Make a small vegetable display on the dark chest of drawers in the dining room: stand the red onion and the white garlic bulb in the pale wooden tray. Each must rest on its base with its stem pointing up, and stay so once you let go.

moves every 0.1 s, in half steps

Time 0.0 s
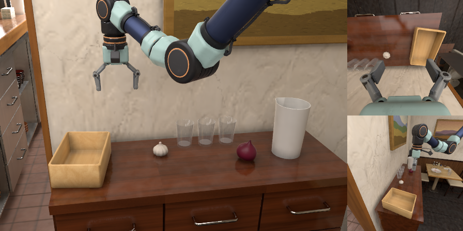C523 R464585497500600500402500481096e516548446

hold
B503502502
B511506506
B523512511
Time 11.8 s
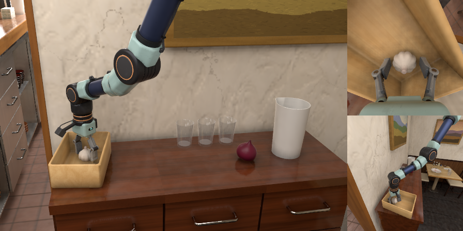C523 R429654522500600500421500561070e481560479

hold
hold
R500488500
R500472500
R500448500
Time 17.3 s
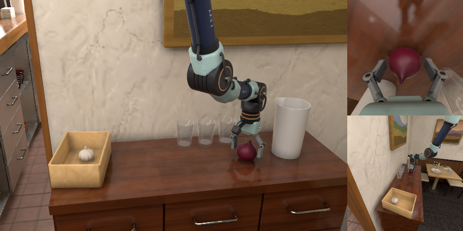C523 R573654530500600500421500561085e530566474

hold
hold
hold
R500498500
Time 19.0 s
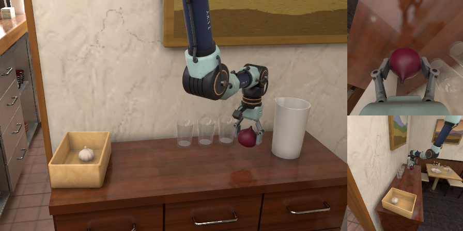C523 R572639530501600500421500561071e527568470

R456444492
R427444483
R408456478
R396468475
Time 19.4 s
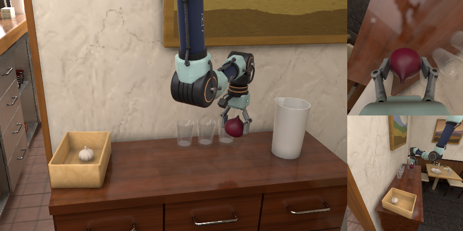C523 R557628527501600500421501561071e519570462

R388480474
R386488474
R390496475
R388498474
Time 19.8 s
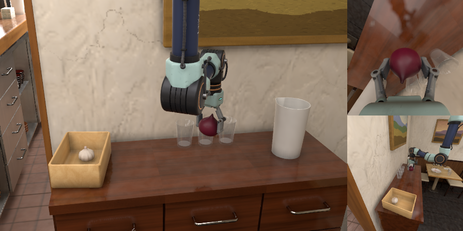C523 R534626522502600500421501561071e512571450

R386500474
R390500475
R388500474
R385500476
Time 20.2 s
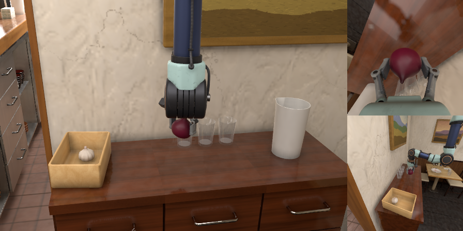C523 R514626517502600500421501561071e512570441

R386500474
R385500476
R388500474
R388500474
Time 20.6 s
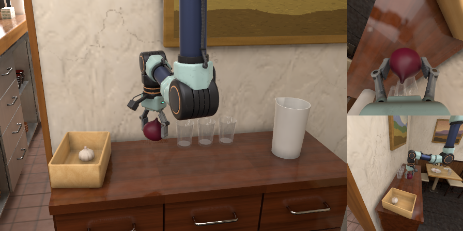C523 R487626512502600500421501561071e517570441

R386500474
R387500476
R388500474
R387500476
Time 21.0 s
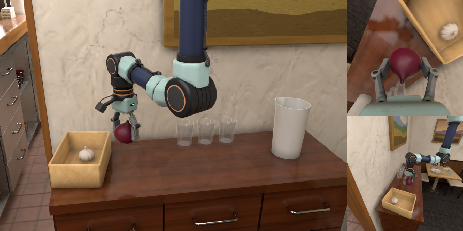C523 R464626506501600500421501561071e516570448

R385500476
R385498476
R390498475
R392498476
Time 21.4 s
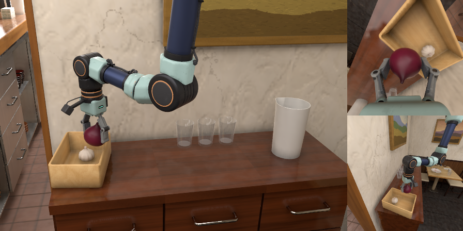C523 R441626501501600500421501561071e505570457

R415498481
R439498485
R469500492
hold
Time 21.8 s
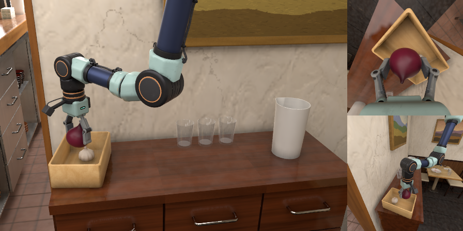C523 R430626499501600500421500561071e497569461

R496500500
hold
hold
hold
R500520500
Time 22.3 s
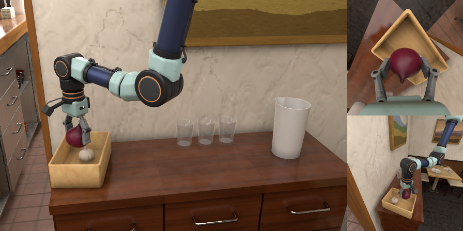C523 R430626499500600500421500561071e496569461

R500546500
R500572500
R500584500
R500578500
